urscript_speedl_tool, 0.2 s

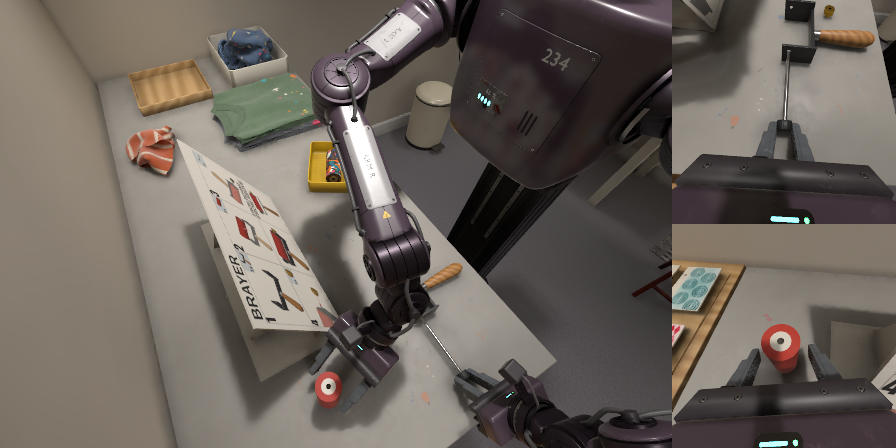R 2 602 91, -51 70 -49, -70 0 72, 68. L 255 642 106, -28 81 51, 88 0 48, 20. Camera 669, 1 81 58, 100 -1 0

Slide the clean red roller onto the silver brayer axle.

speedl(in_tool([0.002, -0.003, 0.039, 0.00, 0.00, 0.00]), a=5) # right
rq_move(97) # right
speedl(in_tool([0.000, 0.000, 0.000, 0.00, 0.00, 0.00]), a=5) # left
rq_move(255) # left
